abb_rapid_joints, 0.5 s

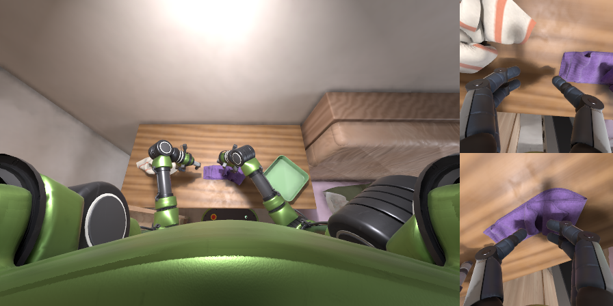R joints -32 -10 108 24 -66 141, 377 9 866, 0 -1 -100, -39 -92 1, 31, tips 0 -24 145, 12 24 146, -12 25 146. L joints 12 -13 110 40 -103 85, 373 216 864, 0 0 -100, 0 -100 0, 51, tips 0 35 146, 12 -34 146, -12 -33 146. Torso joints 714. Base. Head 0 66. Camera 91 1 1696, 41 0 -91, 0 -100 0
T_ROB_R: MoveAbsJ [-31.8,-10.1,108.2,23.6,-65.9,141.1], vmax, fine, tool0;
T_ROB_R: g_MoveTo 31.1;
T_ROB_R: Set_thumb [0.0,-23.7,144.9];
T_ROB_R: Set_index [11.5,24.5,146.1];
T_ROB_R: Set_middle [-11.5,24.5,146.0];
T_ROB_L: MoveAbsJ [12.4,-12.8,110.2,40.0,-103.3,85.0], vmax, fine, tool0;
T_ROB_L: g_MoveTo 51.1;
T_ROB_L: Set_thumb [0.0,34.6,145.7];
T_ROB_L: Set_index [11.5,-33.7,146.3];
T_ROB_L: Set_middle [-11.5,-33.4,146.4];
Set_torso [713.5];
Set_base [0.0,0.0,0.0];
Set_head [0.0,66.0];

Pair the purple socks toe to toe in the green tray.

T_ROB_R: MoveAbsJ [-35.8,-7.9,100.4,20.9,-57.9,145.7], vmax, fine, tool0;
T_ROB_R: g_MoveTo 28.7;
T_ROB_R: Set_thumb [0.0,-23.6,145.7];
T_ROB_R: Set_index [11.5,23.1,146.6];
T_ROB_R: Set_middle [-11.5,22.6,146.5];
T_ROB_L: MoveAbsJ [12.4,-12.9,110.3,40.0,-103.3,85.0], vmax, fine, tool0;
T_ROB_L: Set_thumb [0.0,34.5,145.8];
T_ROB_L: Set_index [11.5,-33.4,146.3];
T_ROB_L: Set_middle [-11.5,-33.3,146.5];
Set_head [0.1,65.9];
